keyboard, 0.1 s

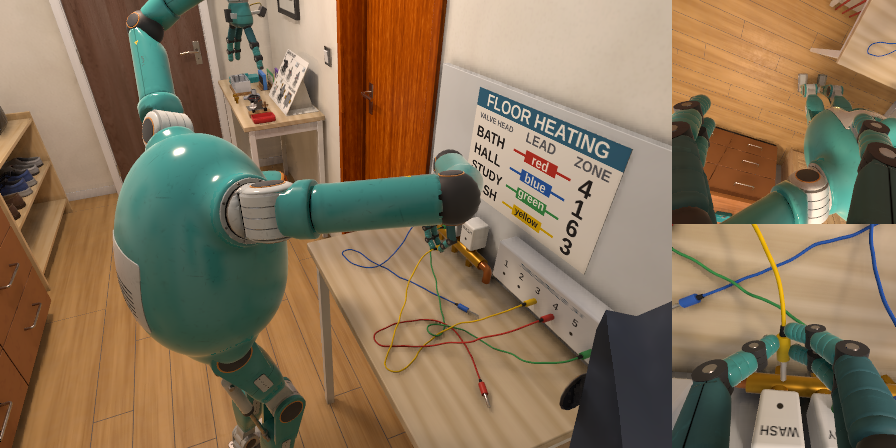R 255 677 911, 0 100 0, -50 0 87, 5, tips 0 -13 145, 12 8 146, -12 11 147. L -263 268 1262, 0 100 0, 63 0 -77, 126, tips 0 75 145, 12 -74 147, -12 -74 147. Base. Camera 786, -1 55 83, 100 3 0

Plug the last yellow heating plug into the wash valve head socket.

R> d7 w5 e1 x5
